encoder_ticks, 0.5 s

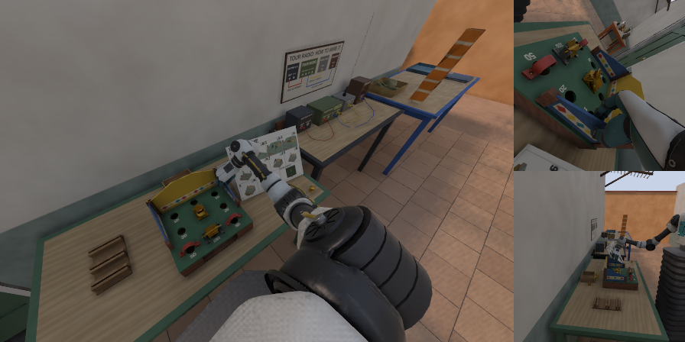R joints 26 29 76 68 -85 -92, 526 -333 145, 31 3 -95, 13 99 8, 10, tips 15 33 124, 24 58 125, 8 59 125, -10 41 59, -21 38 54. Torso joints 440. Base. Head -46 46. Camera 49 -63 784, 48 -50 -72, -72 -70 0
2344,2379,2907,2818,1077,1002,10,15,33,124,24,58,125,8,59,125,-10,41,59,-21,38,54,440,0,0,2048,1527,2570

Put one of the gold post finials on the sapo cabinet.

2300,2460,3070,2891,1053,1128,25,15,27,124,24,66,125,7,68,125,-10,39,66,-21,39,58,440,0,0,2048,1527,2570
